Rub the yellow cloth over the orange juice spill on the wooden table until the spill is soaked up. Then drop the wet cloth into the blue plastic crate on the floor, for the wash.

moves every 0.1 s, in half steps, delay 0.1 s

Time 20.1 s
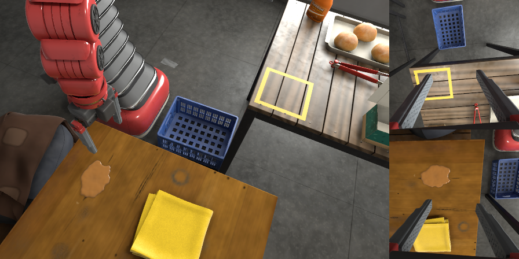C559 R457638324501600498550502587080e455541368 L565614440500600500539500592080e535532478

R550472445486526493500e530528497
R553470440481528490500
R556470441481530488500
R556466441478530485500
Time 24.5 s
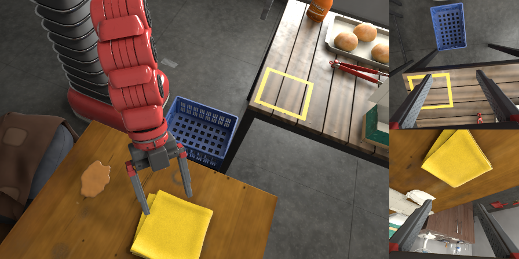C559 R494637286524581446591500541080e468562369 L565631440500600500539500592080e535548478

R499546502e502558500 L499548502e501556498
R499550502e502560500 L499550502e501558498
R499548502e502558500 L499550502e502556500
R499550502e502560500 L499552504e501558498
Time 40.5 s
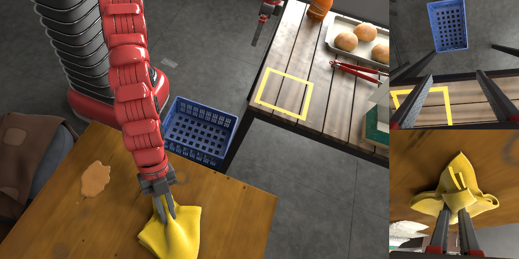C559 R495671286524581446591500541013e467596368 L566657440500600500539500592080e535574478

R490454509504502501500
R480468511509502504500
R474478512512502505500
R463486517516504506500
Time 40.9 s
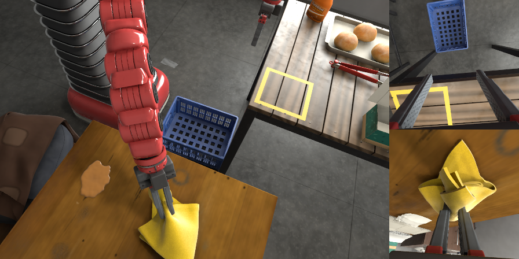C559 R493663287523582448592500540013e467589369 L566657440500600500539500592080e535574478

R458484521518506508500
R451484526521506509500
R448490533525506510500
R445496538527506510500
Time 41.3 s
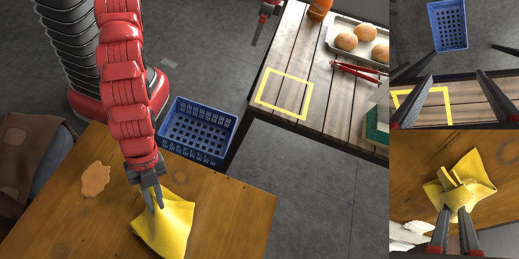C559 R486661290518588457593500537013e465587368 L566657440500600500539500592080e535574478

R444498540527506510500
R440502543527508510500
R439508546527508510500
R442512543525508508500
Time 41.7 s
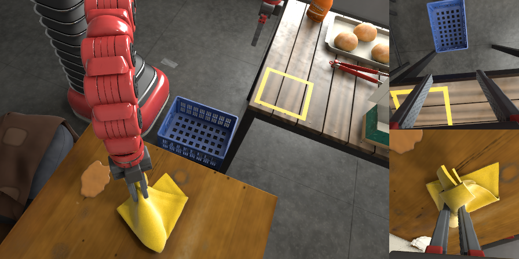C559 R476661297511595471594500534012e462585366 L565657440500600500539500592080e535574478

R448516541522506507500
R454516540520506505500
R459516537518506506500
R468512530514506505500
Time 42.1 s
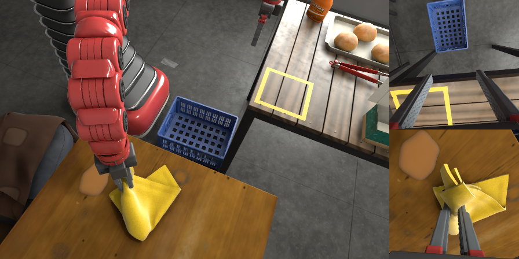C559 R466664304505599485595500530012e458586364 L565657440500600500539500592080e535574478

R475512525509504504500
R482508519507504502500
R489504513
hold
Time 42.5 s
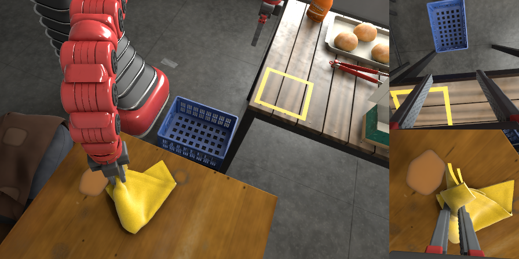C559 R461667308502600491596500528012e456587363 L566657440500600500539500592080e535574478

hold
hold
hold
hold
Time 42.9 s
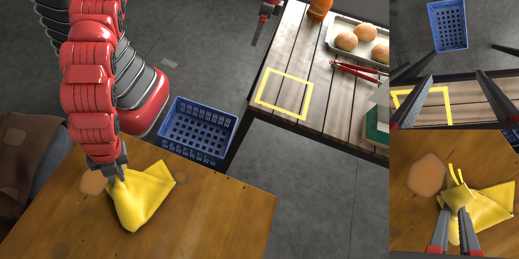C559 R460668309502600492596500527012e456587363 L565657440500600500539500592080e535574478

hold
hold
hold
R487500507502504500500
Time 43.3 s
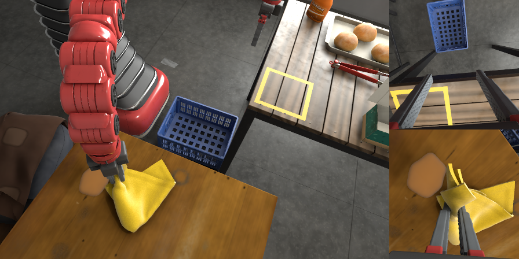C559 R461668309502600492596500527012e456587363 L565657440500600500539500592080e535574478

R476504510504506501500
R460510514504508501500
R455514517507508502500
R452518522507508502500
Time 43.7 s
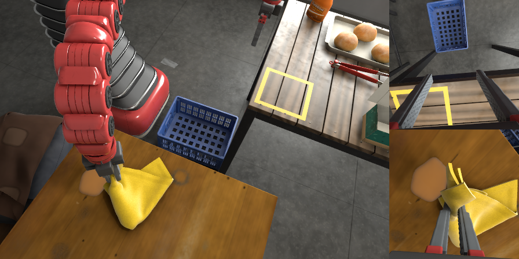C559 R457669310502600494597500525012e454587363 L566657440500600500539500592080e535574478

R452520524507510502500
R458518521506508501500
R467516516504506501500
R476514510505504503500
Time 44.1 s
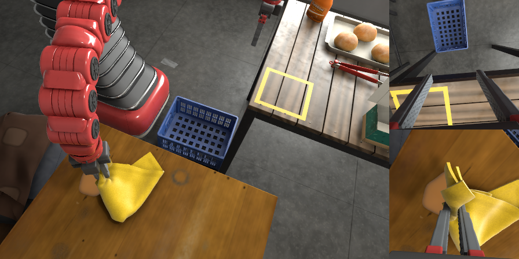C559 R449672313501600498598499520012e449589363 L565657440500600500539500592080e535574478

R483512508503504503500
hold
hold
R493506504
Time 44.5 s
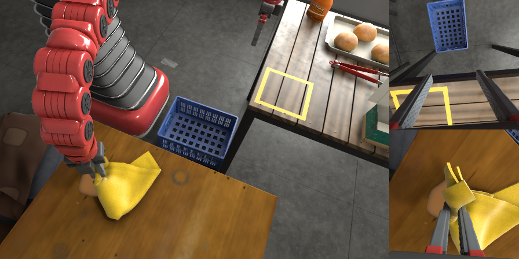C559 R446674314501600499598499518013e447590362 L566657440500600500539500592080e535574478

hold
hold
R486500503
R478496501501504504500
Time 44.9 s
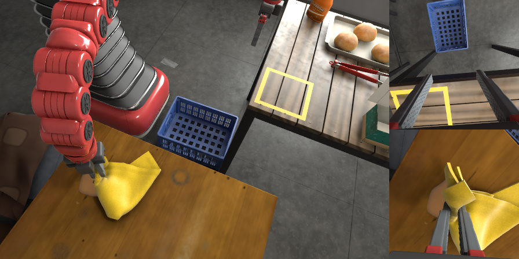C559 R446674314501600499598499518013e447590362 L565657440500600500539500592080e535574478

R467496498501506504500
R459500493500508502500
R453500493500510502500
R449498492500512502500
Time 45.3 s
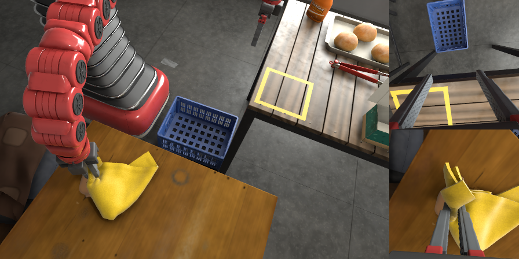C559 R441673313501600500599499515012e444590361 L565657440500600500539500592080e535574478

R451496493500512502500
R455498492500510500500
R464498494498508500500
R472498496
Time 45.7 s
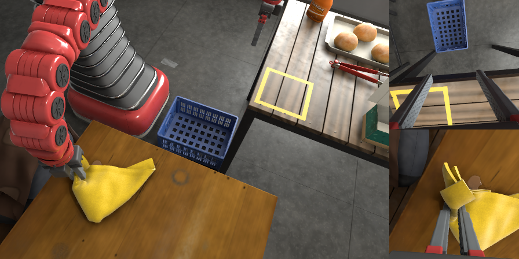C559 R433673312501600500600499509012e438590359 L566657440500600500539500592080e535574478

R493496504
R509496510500500502500
R530496515500496502500
R546496520500492502500
